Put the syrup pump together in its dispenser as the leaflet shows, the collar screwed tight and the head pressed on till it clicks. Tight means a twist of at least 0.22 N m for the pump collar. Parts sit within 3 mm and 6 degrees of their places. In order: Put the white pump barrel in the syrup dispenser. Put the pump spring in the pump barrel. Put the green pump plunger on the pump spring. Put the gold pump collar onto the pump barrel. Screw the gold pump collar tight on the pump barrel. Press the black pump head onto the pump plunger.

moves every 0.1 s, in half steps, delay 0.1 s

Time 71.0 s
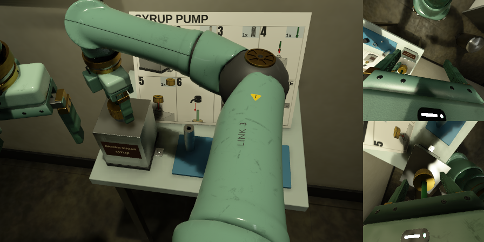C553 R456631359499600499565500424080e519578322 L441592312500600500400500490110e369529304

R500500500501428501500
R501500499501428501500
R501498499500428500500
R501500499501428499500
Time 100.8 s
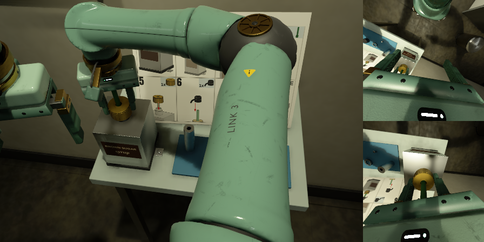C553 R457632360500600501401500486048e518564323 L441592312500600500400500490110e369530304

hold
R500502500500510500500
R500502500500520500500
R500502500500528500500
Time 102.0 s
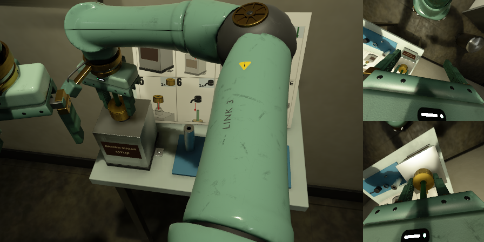C553 R457632360501600501410500545048e517560323 L441592312500600500400500490110e369530304

R499502499500536500500
R499500499500534500500
R499500499500536500500
R499502499500536500500
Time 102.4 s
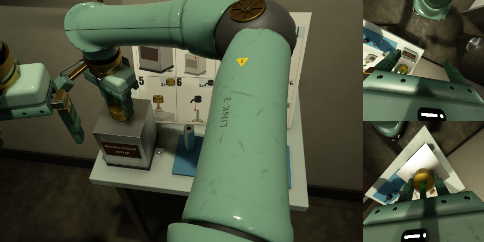C553 R457632359501600501426500567048e517558323 L441593312500600500400500490110e369530304

R499502499500534500500
R499502499500534500500
R499500499500536500500
R499500499500536500500
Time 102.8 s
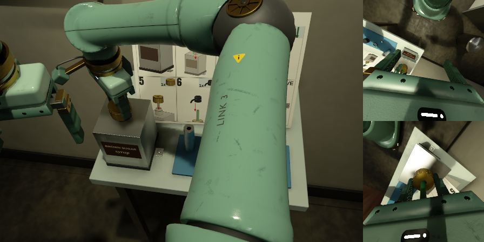C553 R457632359501600500446500584048e516556323 L441592312500600500400500490110e369530304

R499502499500536500500
R499502499500532500500
R499502499500524500500
R499502499500514500500
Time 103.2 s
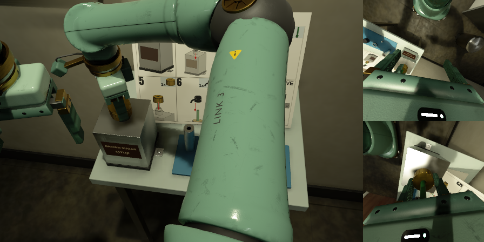C553 R457632359501600500467500594048e515554322 L441592312500600500400500490110e369530304

hold
hold
R499500499500498500532
hold
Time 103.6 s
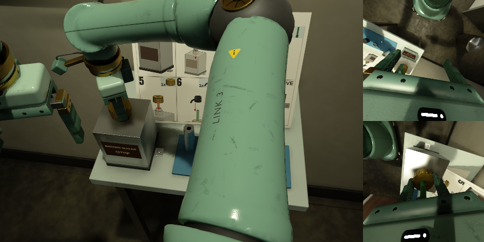C553 R457632359501600500469500595067e515554322 L441593312500600500400500490110e369530304

R500498500500500500500
hold
hold
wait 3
R501500499500494500500
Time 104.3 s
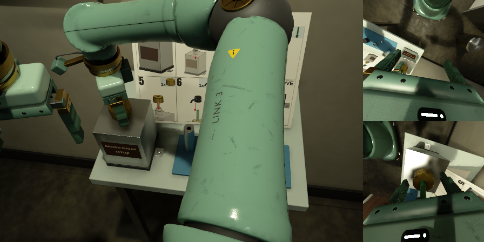C553 R457632359501600500469500595080e515554322 L441592312500600500400500490110e369529304

R501500499500486500500
R501500499500476500500
R500500500500468500500
R499500499500458500500
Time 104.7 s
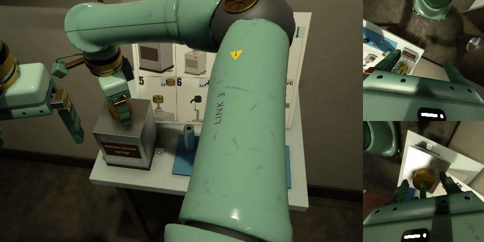C553 R458632359501600500454500589080e516555322 L441592312500600500400500490110e369530304

R499498499500450500500
R499498499500440500500
R500500500500432500500
R500500500500428500500
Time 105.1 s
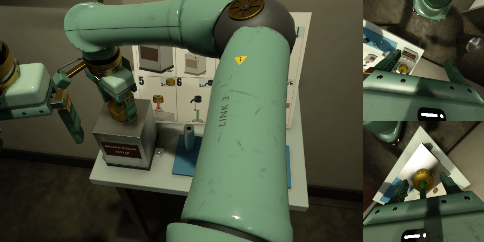C553 R457632359501600500420500560080e517559323 L441592312500600500400500490110e369530304

R500498500500430500500
R501498499500428500500
R500500497500428500500
R499500499500428500500
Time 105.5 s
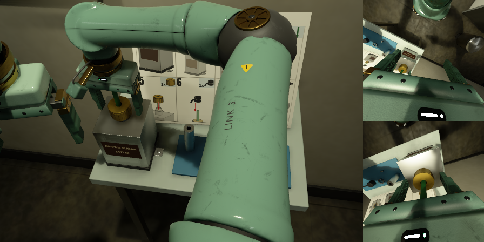C553 R457632360500600501401500512080e518563323 L441592312500600500400500490110e369530304

R499500499500428500500
R500500500500430500500
R500500500500428500500
R500498500500428500500
